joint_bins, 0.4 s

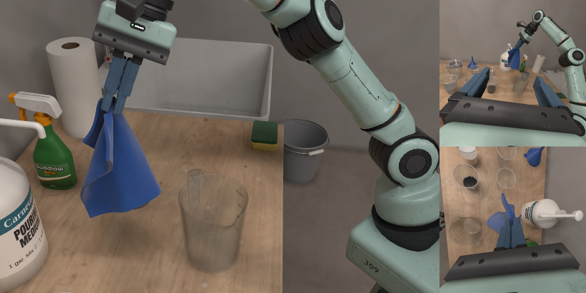R joints 33 21 58 43 -42 91 119, 464 -347 348, 45 4 -89, 77 -51 37, 5. L joints -54 -46 -21 134 28 22 118, 230 76 378, 54 -84 -7, -84 -54 1, 94. Torso joints 305. Camera 666 134 643, -51 -63 -59, -79 61 3

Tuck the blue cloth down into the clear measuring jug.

128 128 128 128 128 128 128 19 128 128 128 128 128 128 128 255 128
